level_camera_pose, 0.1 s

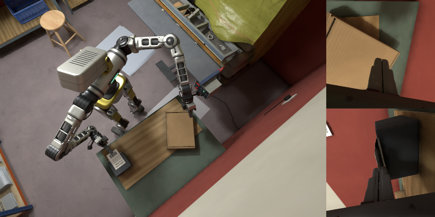R -349 1302 140, 73 4 -68, -3 100 2, 0. L 182 1209 368, 22 82 -53, 31 -57 -76, 0. Base. Camera 2233, 0 95 33, 100 0 0
R413825285573504432497600502000 L545802342522582447531443424000 B500500500

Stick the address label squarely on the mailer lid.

R412825286573504432497600502000 L545802342522582447531443424005
